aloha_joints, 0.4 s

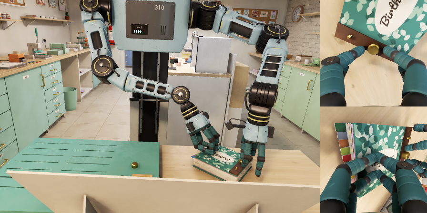R joints 33 -10 -84 66 10 -47 35, 385 240 47, 39 51 -77, 47 61 64, 0, tips 18 0 127, 19 7 132, -19 8 133, -19 0 128. L joints 62 58 -92 86 -104 64 -164, 463 342 59, 0 0 -100, -97 26 0, 30, tips 18 23 131, 19 -23 131, -19 -56 131, -19 56 131. Torso joints 835. Base. Camera 1062 40 441, -94 2 -33, 0 100 4
[1.074, 1.020, -1.598, 1.495, -1.816, 1.110, -2.868, 0.27, 0.018, 0.023, 0.131, 0.019, -0.023, 0.131, -0.019, -0.056, 0.131, -0.019, 0.056, 0.131, 0.582, -0.177, -1.462, 1.158, 0.180, -0.821, 0.615, 0.00, 0.018, 0.000, 0.127, 0.019, 0.007, 0.132, -0.019, 0.008, 0.133, -0.019, 0.000, 0.128, 0.835, 0.000, 0.000, 0.000]

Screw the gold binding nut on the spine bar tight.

[1.082, 1.033, -1.614, 1.513, -1.812, 1.102, -2.642, 0.26, 0.019, 0.023, 0.131, 0.019, -0.022, 0.131, -0.019, -0.056, 0.132, -0.019, 0.055, 0.131, 0.582, -0.180, -1.463, 1.146, 0.182, -0.815, 0.614, 0.00, 0.018, 0.016, 0.117, 0.019, -0.029, 0.105, -0.019, -0.029, 0.105, -0.019, 0.028, 0.108, 0.835, 0.000, 0.000, 0.000]
